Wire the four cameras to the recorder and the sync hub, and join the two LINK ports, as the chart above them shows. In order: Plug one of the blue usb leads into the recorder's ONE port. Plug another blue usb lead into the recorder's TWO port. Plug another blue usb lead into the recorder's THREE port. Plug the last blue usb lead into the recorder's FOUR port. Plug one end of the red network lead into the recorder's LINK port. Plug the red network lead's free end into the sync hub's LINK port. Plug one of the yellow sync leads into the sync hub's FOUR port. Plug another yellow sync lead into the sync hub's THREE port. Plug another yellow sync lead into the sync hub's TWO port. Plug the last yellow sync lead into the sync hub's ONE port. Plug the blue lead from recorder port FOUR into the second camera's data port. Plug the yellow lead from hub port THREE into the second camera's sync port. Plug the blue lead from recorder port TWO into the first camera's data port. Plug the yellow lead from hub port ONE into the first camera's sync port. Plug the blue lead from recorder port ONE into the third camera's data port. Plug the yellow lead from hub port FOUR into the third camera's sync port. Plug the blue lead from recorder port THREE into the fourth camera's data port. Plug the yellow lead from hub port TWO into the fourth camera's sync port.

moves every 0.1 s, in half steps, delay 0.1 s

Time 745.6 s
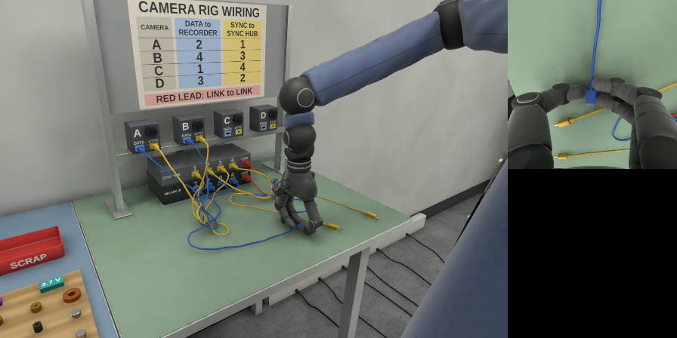C522 R536623447506600504444500583012t500478659i515508660m485517661e624491469

Rt500514494i500492495m500489495
Rt500517490i500487492m500486492
R501496498t500516491m500486493
R501494498t500516491
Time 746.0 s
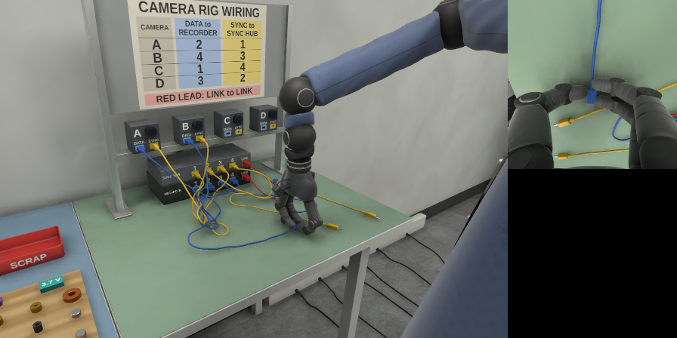C522 R536623447506600504444500583008t500482658i515508660m485515660e624491468

R499490497
R498480499
R497472501i500486492m500486493
R497466501e501476498
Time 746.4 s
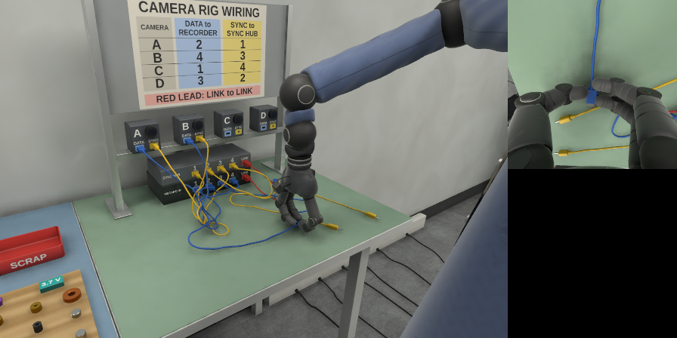C522 R536620448506600504444500583007t500482658i515508660m485515660e625489468

R496464500e501476498
R496476498
R498490499
hold
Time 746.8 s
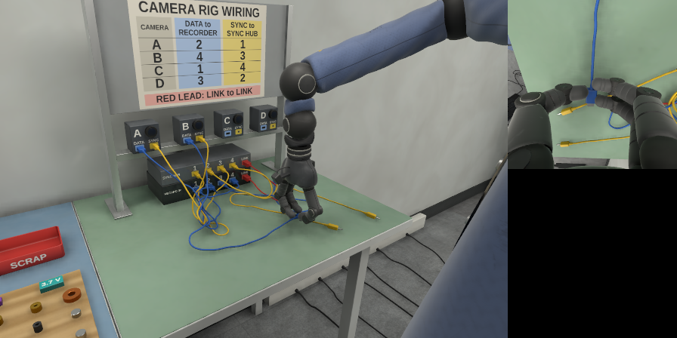C522 R535615448506600504444500583007t500482659i515508660m485515660e625486468

hold
R498470499500492500500
R495440502500484500500
R487420509498472499500
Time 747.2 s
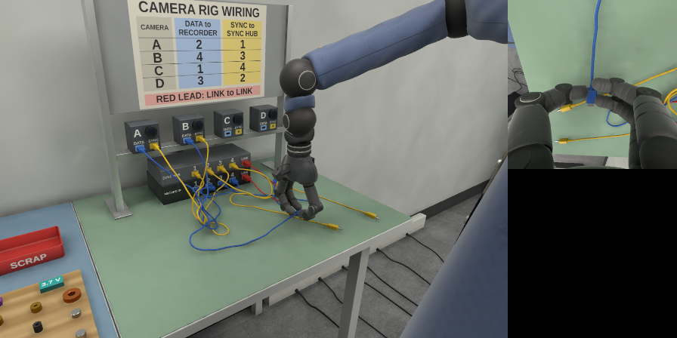C522 R535609449505600504439500579007t500482659i515508660m485515660e626482468

R478416519498460499500e499446493
R466416531498446499500e491442491
R458418540498436499500e483440490
R451428546498432499500e470420484
